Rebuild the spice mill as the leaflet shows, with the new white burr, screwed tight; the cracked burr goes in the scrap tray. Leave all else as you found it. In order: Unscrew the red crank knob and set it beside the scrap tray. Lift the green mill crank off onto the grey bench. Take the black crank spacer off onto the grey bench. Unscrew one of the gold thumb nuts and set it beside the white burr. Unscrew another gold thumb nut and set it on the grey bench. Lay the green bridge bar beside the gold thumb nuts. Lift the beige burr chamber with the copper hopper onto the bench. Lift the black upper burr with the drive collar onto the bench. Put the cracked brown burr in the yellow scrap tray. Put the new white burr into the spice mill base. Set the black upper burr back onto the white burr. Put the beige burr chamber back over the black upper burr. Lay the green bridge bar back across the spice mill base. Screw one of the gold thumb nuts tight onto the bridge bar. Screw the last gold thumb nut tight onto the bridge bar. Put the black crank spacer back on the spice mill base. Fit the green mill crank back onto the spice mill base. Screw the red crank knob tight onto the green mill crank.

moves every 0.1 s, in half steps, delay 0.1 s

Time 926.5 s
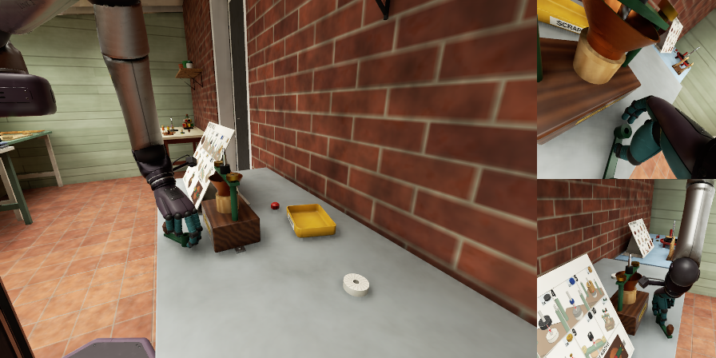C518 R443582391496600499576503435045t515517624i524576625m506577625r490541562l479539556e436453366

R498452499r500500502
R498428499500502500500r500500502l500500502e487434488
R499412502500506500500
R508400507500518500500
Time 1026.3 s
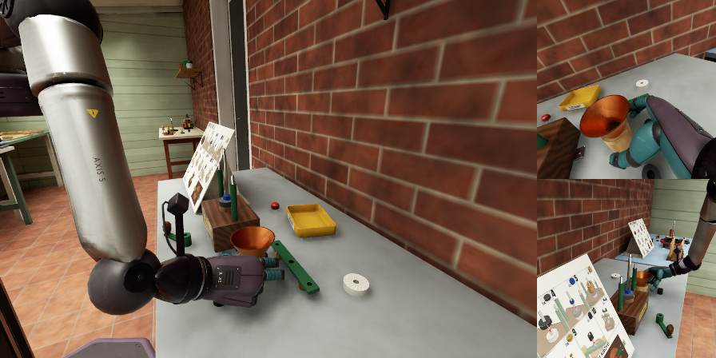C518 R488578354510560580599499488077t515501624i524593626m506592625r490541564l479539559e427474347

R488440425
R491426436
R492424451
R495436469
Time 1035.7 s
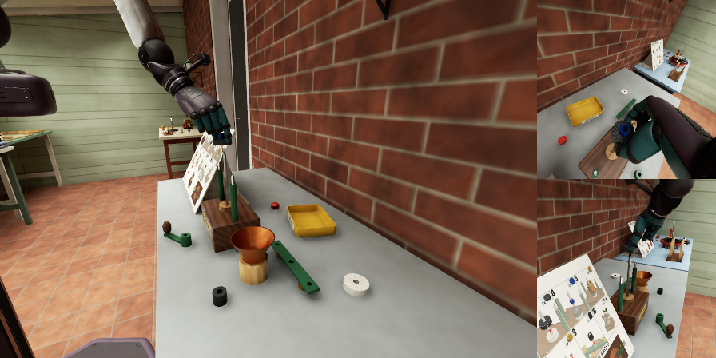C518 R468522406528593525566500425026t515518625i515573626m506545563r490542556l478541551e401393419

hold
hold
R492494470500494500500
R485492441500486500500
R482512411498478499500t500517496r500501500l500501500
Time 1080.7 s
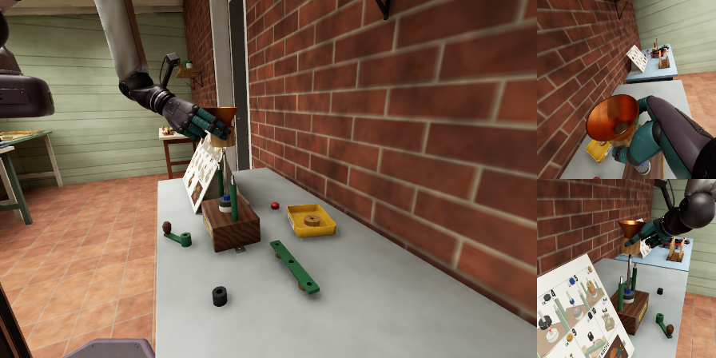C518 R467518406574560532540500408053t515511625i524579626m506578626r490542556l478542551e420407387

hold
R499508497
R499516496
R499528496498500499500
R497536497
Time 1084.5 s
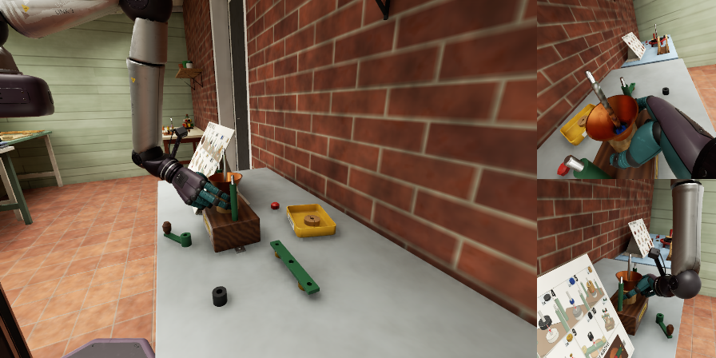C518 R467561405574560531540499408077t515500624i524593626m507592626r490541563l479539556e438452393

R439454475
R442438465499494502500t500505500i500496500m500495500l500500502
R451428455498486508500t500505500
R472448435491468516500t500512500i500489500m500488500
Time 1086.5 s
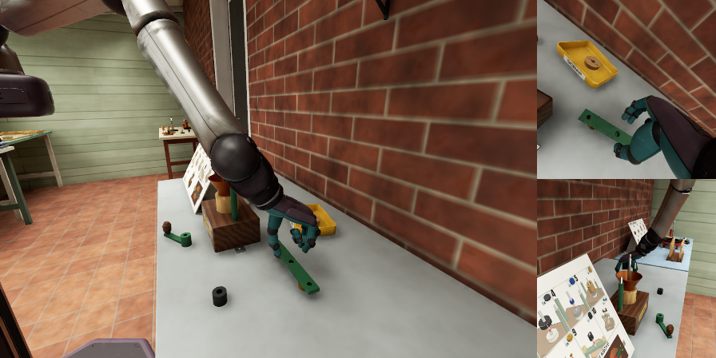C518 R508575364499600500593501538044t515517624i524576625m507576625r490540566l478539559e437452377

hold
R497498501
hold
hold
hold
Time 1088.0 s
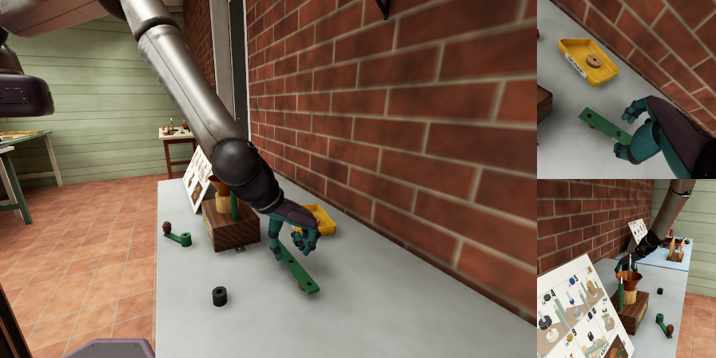C518 R509576364500600500592500539044t515517624i524576625m507576625r490540566l478539559e437454376

R497530501t500506500i500494500m500494500
R496522501t500512500i500488500m500488500
R497512501t500512500i500488500m500488500
Rt500511500i500488500m500488500
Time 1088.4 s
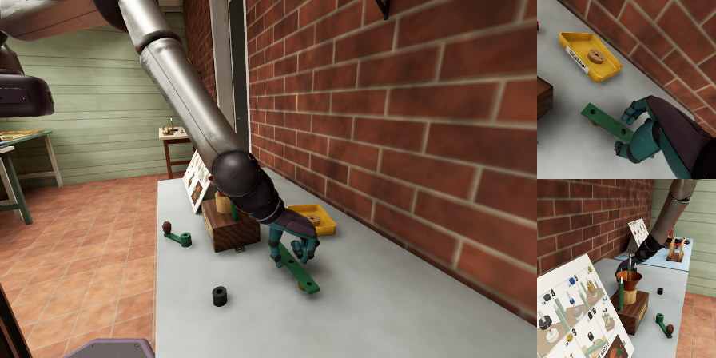C518 R508581364500600500592500539034t515522624i524571625m507571625r490540566l478539559e438459376

Rt500510500i500495500m500495500
Rt500502499i500499499m500499499
R496500499t501509497i499497498m499497498r500500498l501500498
Rt502515494i498493497m499493496r500500497
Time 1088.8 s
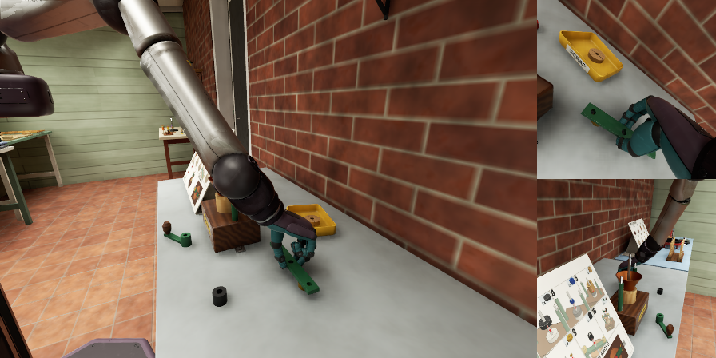C518 R508581364500600500592500539021t515528625i524564626m507564626r490540566l478539559e438460376

Rt502516495i499492498l501500497
Rt501516495i499491498m500491497r500500497
R498496499r500500497l501500497
R498484499
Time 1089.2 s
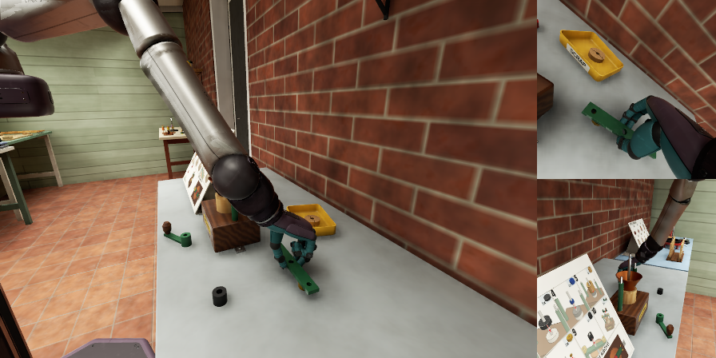C518 R508582364500600500592500539019t515530624i524564625m506564625r490540563l479539557e438460376

R498472499r500500497l500500498
R497458501l500500498
R497454501r499500497l500500498
R497462501
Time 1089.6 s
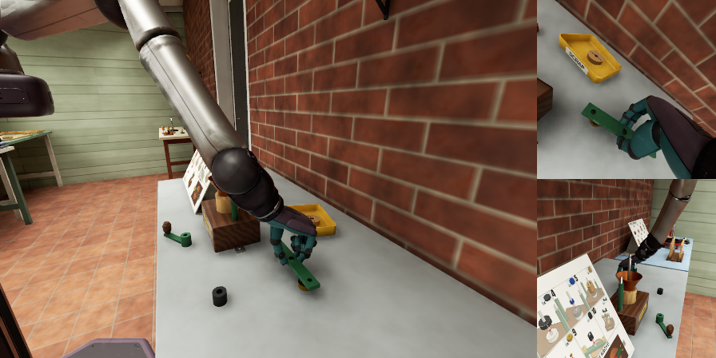C518 R508578364500600500592500539019t515529624i524563625m507564625r491540560l479539554e438457376

hold
Rr500501498l500501499
hold
hold
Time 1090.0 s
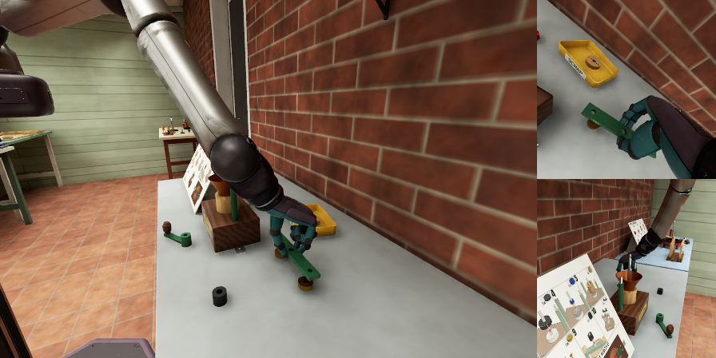C518 R508574364500600500592500539019t515529624i524563625m507564625r490540557l479540552e437453377

R486474519
R475448540501500498500t502516495r500502499l500501499
R463418564
R455404576501500498500
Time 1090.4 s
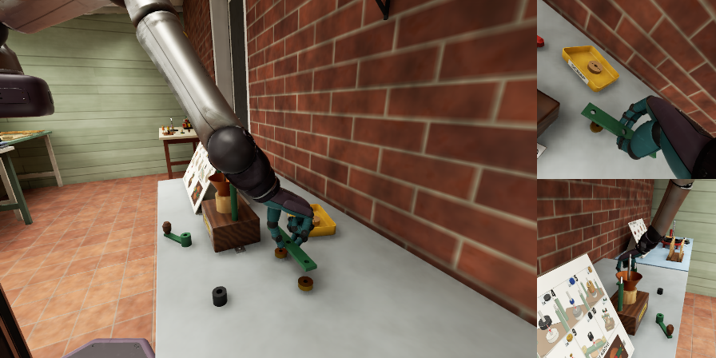C518 R506569368501600500592499539019t515529624i524563625m507564625r490542556l478541551e437449378

R452398581503500499500
R450396585
R450396585503498499500
R452394588
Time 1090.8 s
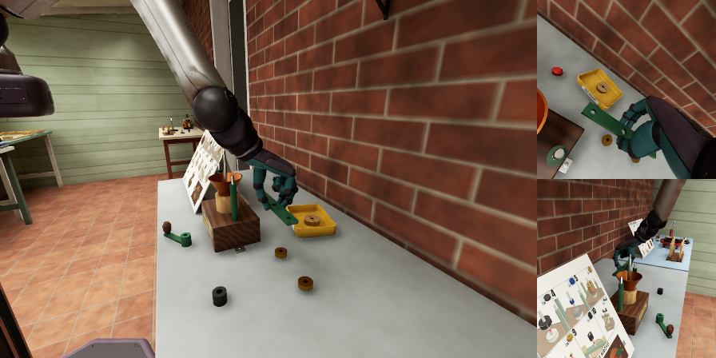C518 R499553381502600501592498538019t515529624i524563625m507563625r490543556l478541551e433429385

R452394588
R450396585503500499500
R438400579
R424408570
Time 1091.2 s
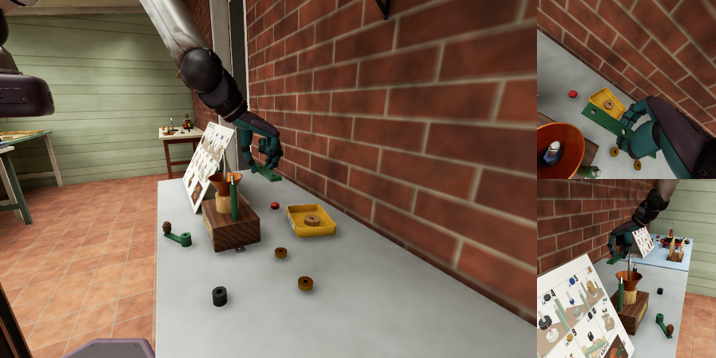C518 R492536396503600502592497539019t515529624i524563625m507563625r490543556l478541551e424412393

R401422557501498498500
R388442543501498498500
R397470527
R422496515
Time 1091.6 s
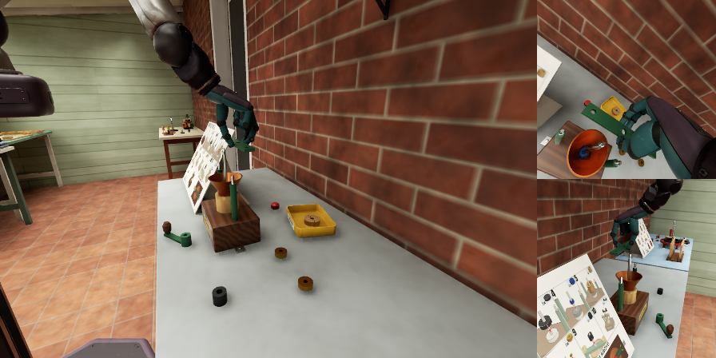C518 R476523405504600502592495539019t515529624i524563625m507563625r490543556l478541551e411397399

R454508507
hold
hold
hold
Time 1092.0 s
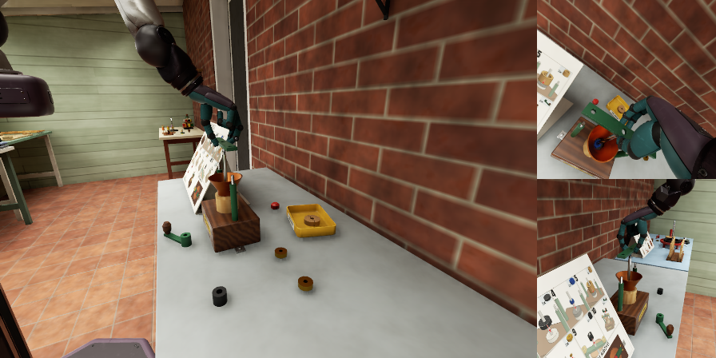C518 R468524407504600503592495539019t515529624i524563625m507563625r490543556l478541551e407394403

R496498499
hold
R498502499
R498512499
R500524500
R500532500
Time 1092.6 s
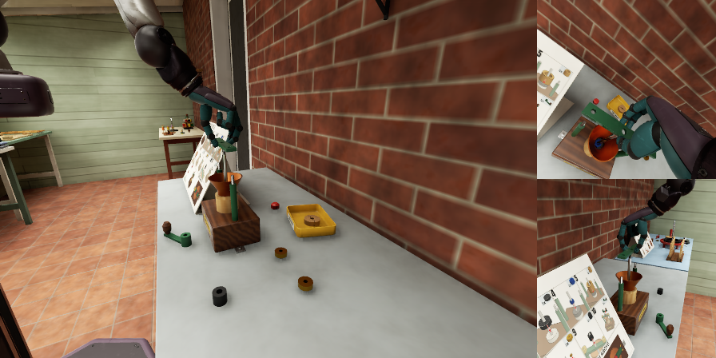C518 R468524407504600503592495539019t515529624i524563625m507563625r490543556l478541551e407395403

R498540499
R498546499
R496550499
R499552497
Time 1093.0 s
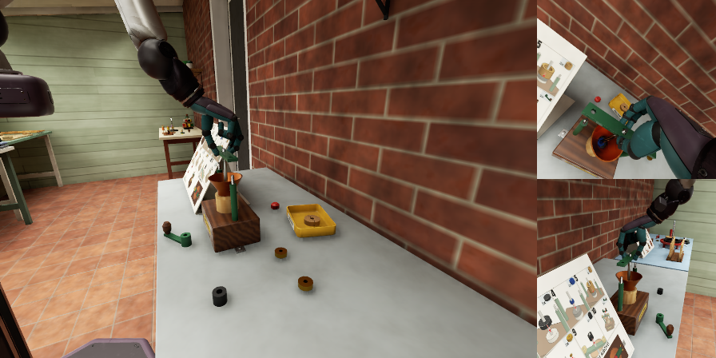C518 R468531407504600503592495540019t515529624i524563625m507563625r490543556l478541551e412399405

R497548497
R497542497
R498536499
R498532499
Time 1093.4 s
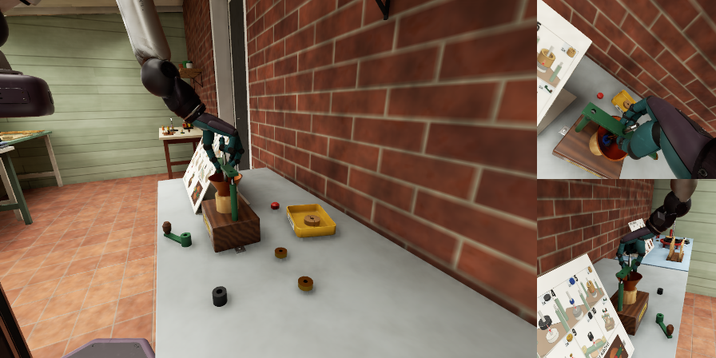C518 R468539407504600503592495540019t515530624i524564626m507564625r490543556l478541551e418407408

R497526501
hold
hold
hold
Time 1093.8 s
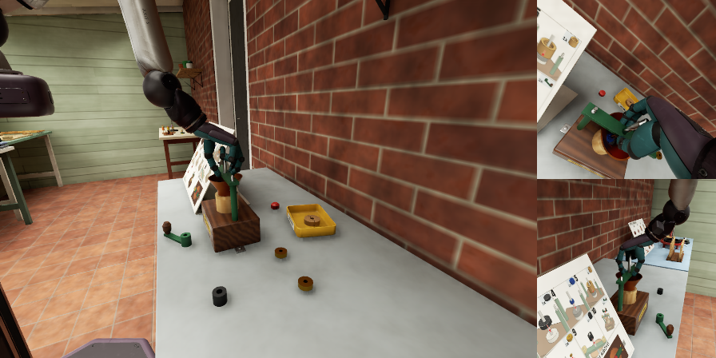C518 R468544407504600503592495539019t515530624i524564626m507564625r490543556l478541551e421411409

hold
Rt500508498i499495498m500495498
Rt500499500i500499500m500499500
R498496499t500498500i500502500m500502500
Rt500496500i500505500m500505500
Rt500490500i500512500m500512500r500499502l500499501
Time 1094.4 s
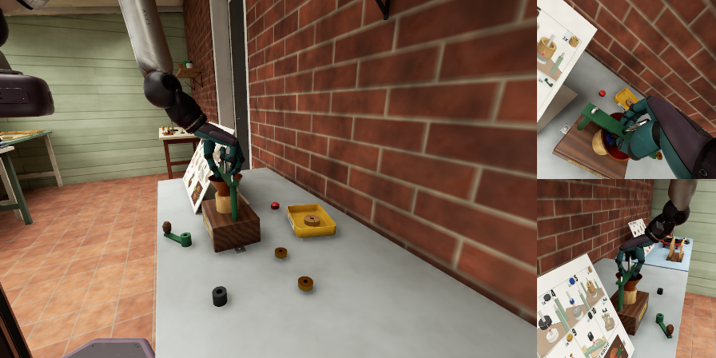C518 R468544407504600503592495540023t515527624i524565626m507565626r490543556l478541551e421411409

Rt500489500i500512500m500512500r500497503l501498505
Rt500493500i500508500m500508500r500498506l500499504
Ri500502500r500499504l500499503
Rr500500503l500500502
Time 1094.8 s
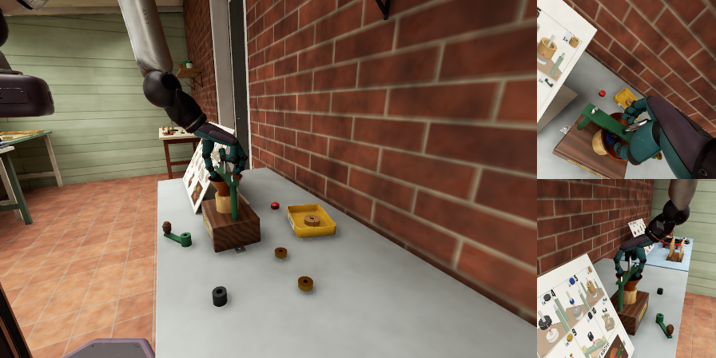C518 R468544407504600503592495539045t515517624i524577626m507577626r490540560l478540555e421411409

Rm499499500r500500502
R499500497r500500502l501500502
Rr500500502
Rr500500502l500500502
Rr500500502l500500502
Rr500500502
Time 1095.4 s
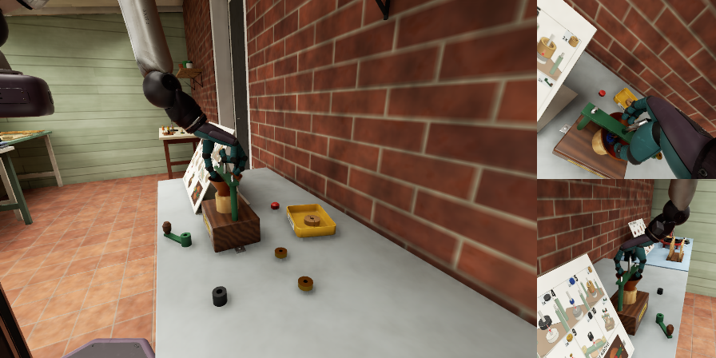C518 R468544407504600503592495539044t515517624i524576626m506576626r490540564l479539558e421411409

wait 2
R498474499l500500501
R501448496500498500500
R519430481500494500500
R540432460500488500500m500501500
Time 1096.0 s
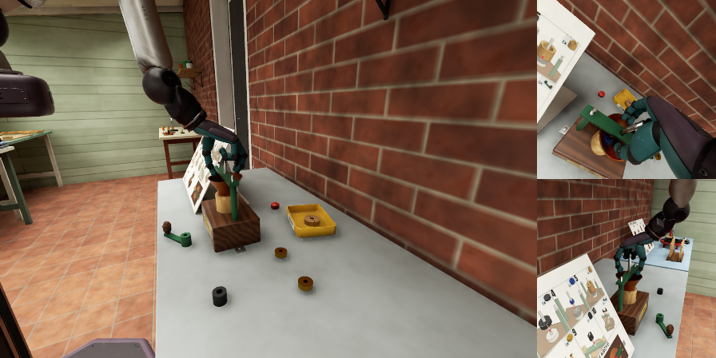C518 R469541407504600503592495540044t515517624i524576626m506576626r490540566l478539560e419408408

R570456436500482500500e504488420
R590486419499476502500e529524421
R591528415497472503500e554562433
R585560422497470503500i500501500
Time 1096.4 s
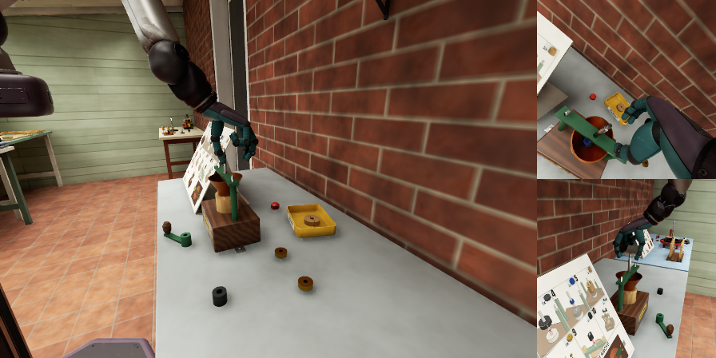C518 R478533399504600503588495548045t515517624i524576626m506577626r490540566l478539560e418404397

R571588434497470501500
R562606444497472501500
R553616450497472501500
R553620452497472501500t500499501
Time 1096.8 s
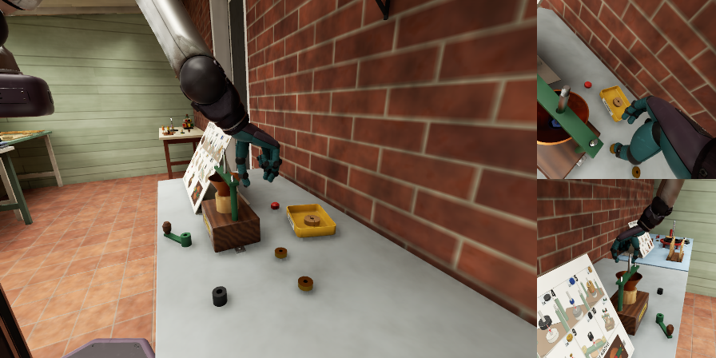C518 R492545387501600502578498562045t515517624i524577626m506577626r490540566l478539560e429421388

R550622455498474499500
R544620459498476499500t500499500
R530606470498482499500
R518586483
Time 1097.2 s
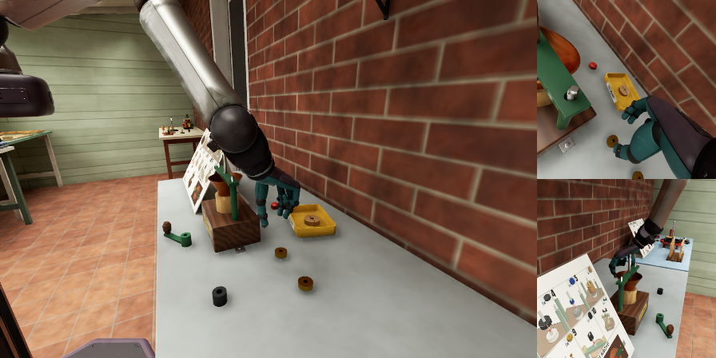C518 R501566379500600501568500574046t515516625i524577626m506577626r490540566l478539560e437446383

R506554494
R503526499
hold
hold
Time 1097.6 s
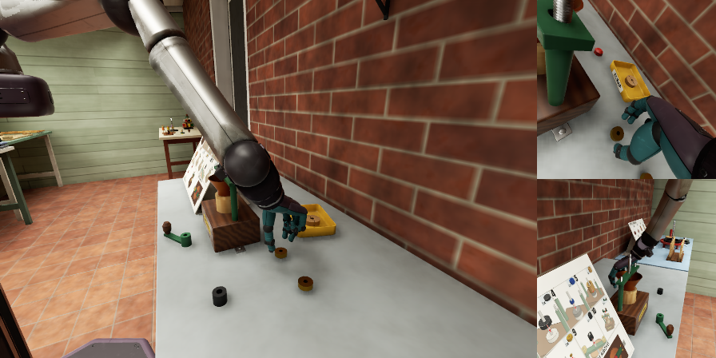C518 R503577377500600500564500577046t515516624i524577626m506577626r490540566l478539560e438459380

hold
R498510499
R498522499
R498530499
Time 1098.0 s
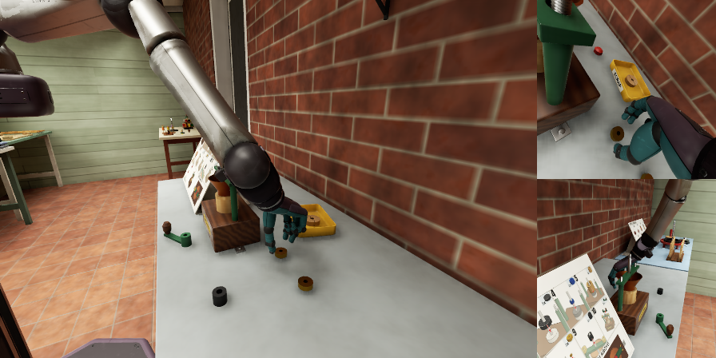C518 R503579377500600500564500577046t515516624i524577626m506577626r490540566l478539560e438460380

R498528499t500506500i500493500m500494500
R498520499t500512500i500487500m500488500
R498512499t500512500i500487500m500487500
Rt500511500i500487500m500487500
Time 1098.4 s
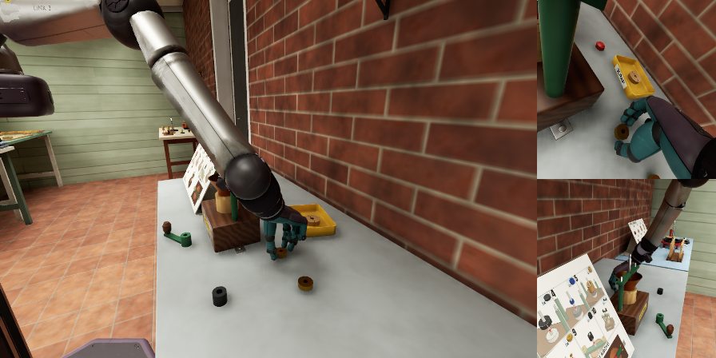C518 R504583377500600500564500577030t515523624i524568626m506569626r490540566l478539560e438465380

Rt500501500i500493499m500494499
Rt500502499i499497499m500499499
Rt501507498i499497498m500499498r500500499l501500498
Rt502513496i499496498m500497498r500500497
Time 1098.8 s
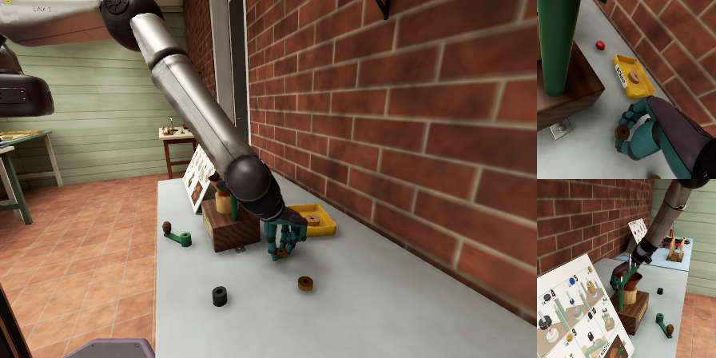C518 R504584377500600500564500577024t515525625i524563626m506563626r490540566l478539560e438465380

Rt502513497i499495498l501500497
R497490501t501512497i499493498m500495498r500500497
R497478501r500500497l501500497
R497464501e503468499
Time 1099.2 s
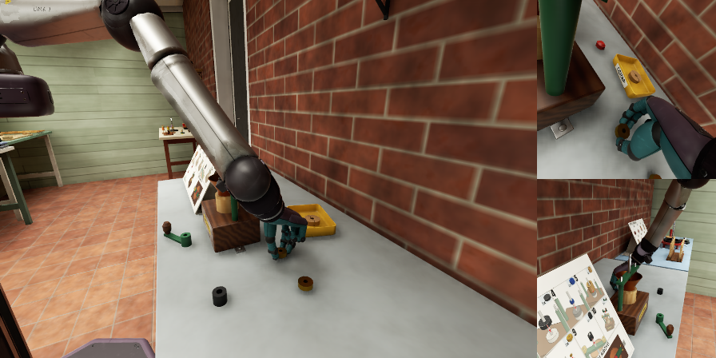C518 R504583376500600500564500577022t515527624i524564625m506563625r490540563l479539557e438465380

R497456501r500500497l500500498
R496460501r500500497l500500498
R496472499
Rr499501498l500501498
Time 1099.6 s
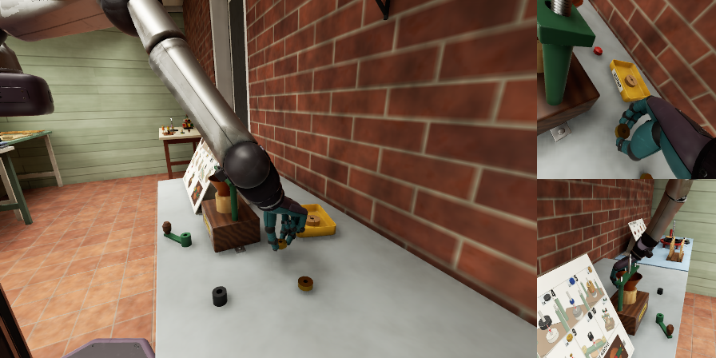C518 R503577377500600500564500577022t515527624i525564625m506563625r491540559l479539554e438459380

hold
R497498501
Rr500501499l500501499
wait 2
Rr500501499l500501499e502506507
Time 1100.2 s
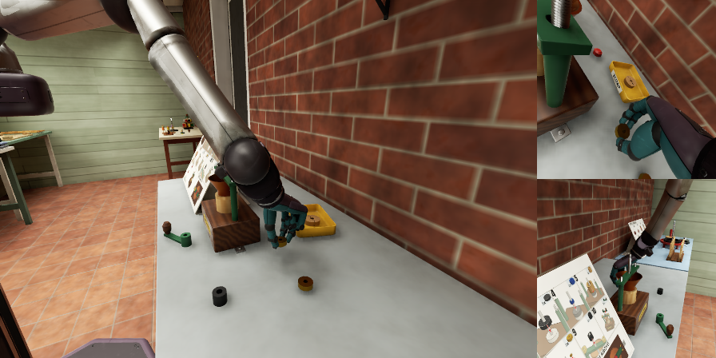C518 R504576377500600500564500577022t515527624i525564625m506563625r490541557l478541552e438458380

Re504514528
Re505520545
Rr500502499
hold
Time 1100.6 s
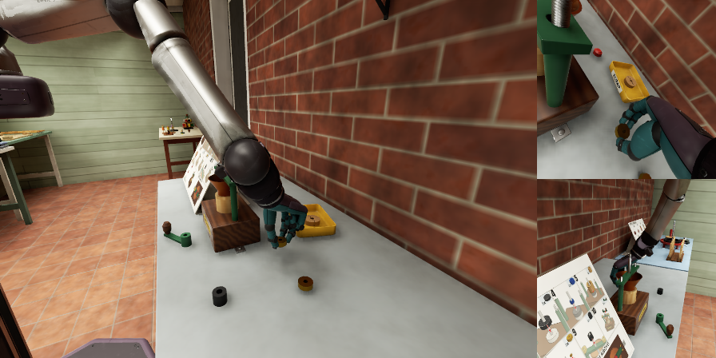C518 R503576377500600500564500577022t515527624i525564625m506563625r490542556l478542551e438459384

Re497542562
Re497552577
R498490508501488498500e493554575
R493474523501460498500
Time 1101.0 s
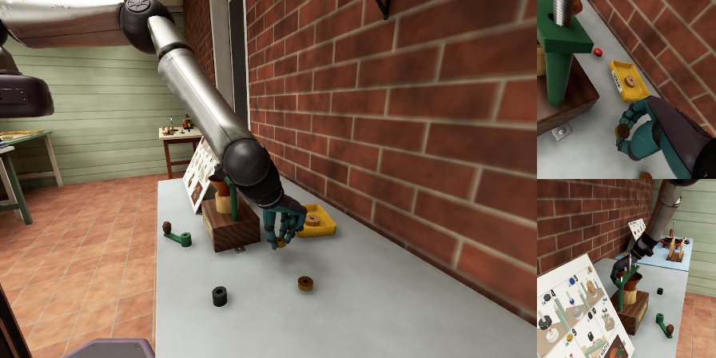C518 R503576377500600500564500577022t515527624i525564625m506563625r490543556l478542551e438464392

R486458538501428498500
R481444555500400500500
R479434567500384500500
R478430571500374500500
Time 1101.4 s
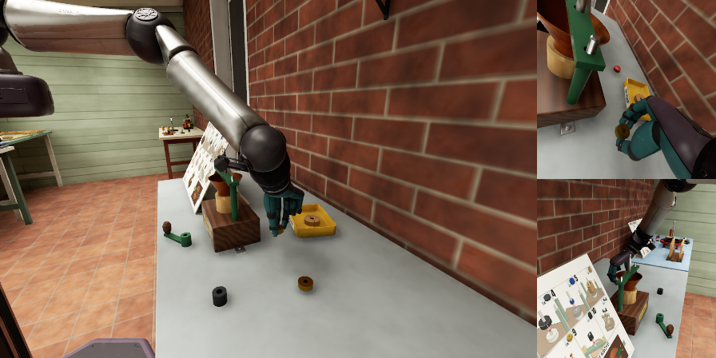C518 R502570383501600500528499596022t515527624i525564625m506563625r490543556l478542551e438468397

R476428570500372500500
R474430569499370502500
R474430569499370502500
R475428572499370502500
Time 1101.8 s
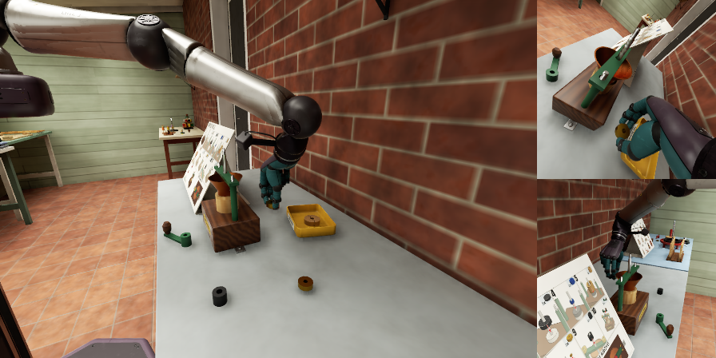C518 R499558395501600500456500590022t515527624i525564625m506563625r490543556l478542551e438471397

R476428570500374500500
R473432565500382500500
R475438561500388500500e493496542
R473440559498390499500e491468602
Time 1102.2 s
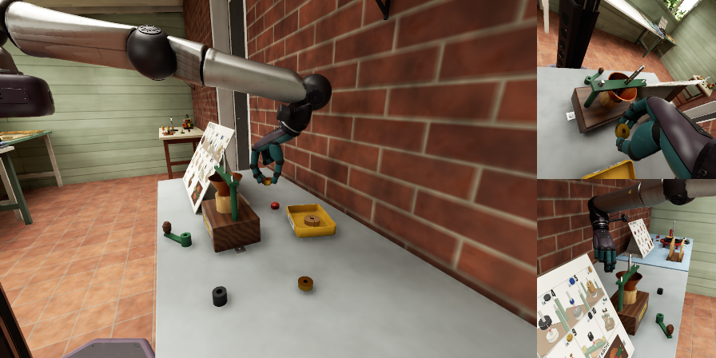C518 R496547406501600501408500539022t515527624i525564625m506563625r490543556l478542551e437476396

R473440561500388500500e475444655
R467442559498384499500e449434696
R456446555499378502500e415438710
R442452545497374501500e385446713
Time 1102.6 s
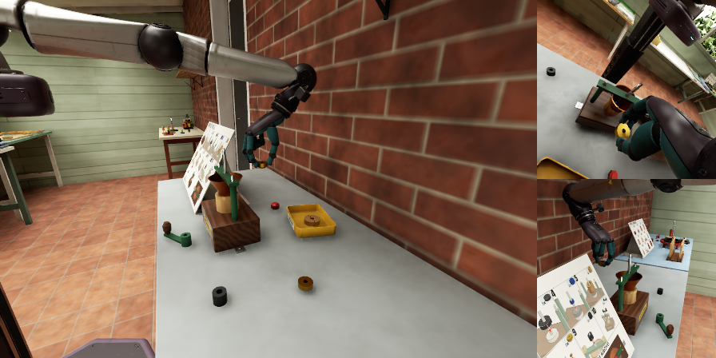C518 R492539416501600501403501475022t515527624i525564625m506563625r490543556l478542551e433469418

R431458533497372501500
R420470521498370499500e330472688
R408480511498370499500t502511498i498492498
R400488504496370499500
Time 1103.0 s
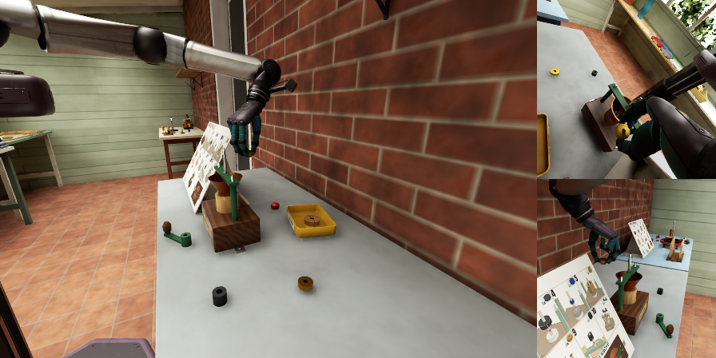C518 R481533423500600502445502417022t515527624i525564625m506563625r490543556l478542551e412460452

R398492499496370499500
R407504496496386499500
R427518494496412499500
R452524493496444499500
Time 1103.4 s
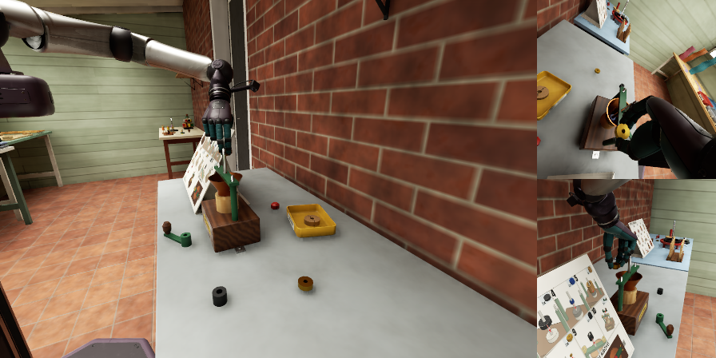C518 R466533424500600502512502401022t516526624i524564626m506563625r490543556l478542551e381455471

hold
Rt501512497m500497499
hold
R497500495
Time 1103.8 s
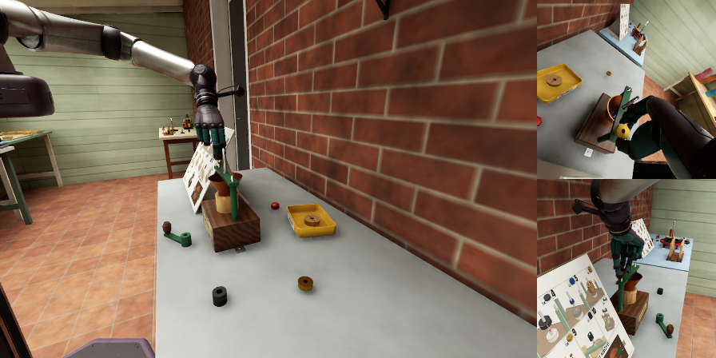C518 R461535424500600500530500404022t516527624i524564626m506563625r490543556l478542551e371453474

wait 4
R501500496
hold
hold
R499498496
R499498496
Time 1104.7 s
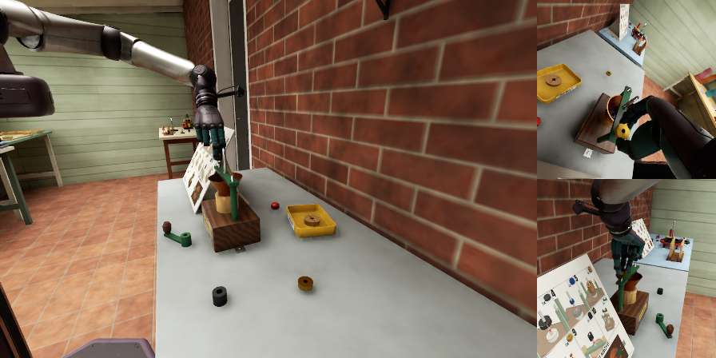C518 R461536423500600500529500404022t516527624i524564626m506563625r490543556l478542551e371453474

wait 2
R499504497
R499510497
R499514497
R501514498
hold
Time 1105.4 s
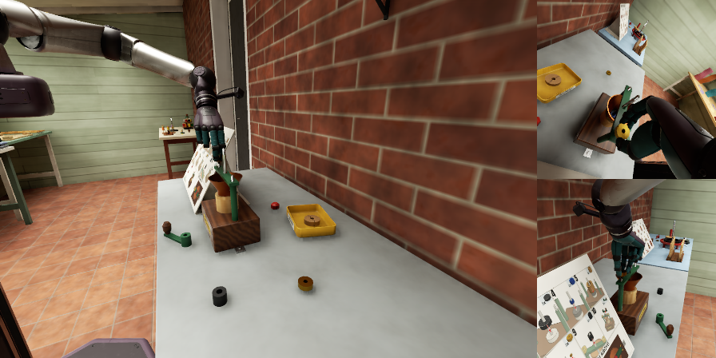C518 R461537423500600500529500404022t516527624i524564626m506563625r490543556l478542551e371454474

hold
hold
R499500496
R499504496t500517495i499490497m500494498r499500500
R499510496t501520494i498489497m500493498
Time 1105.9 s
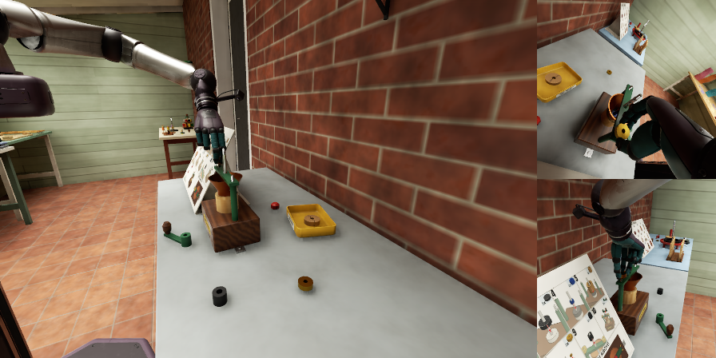C518 R461538423500600500529500404022t515527624i524564626m506563625r490543556l478542551e372455474

R501510498500506500500t501521494i498488497m500492498
R501506498500518500500i498487496
R501502498500556500500
R501502498502594501500
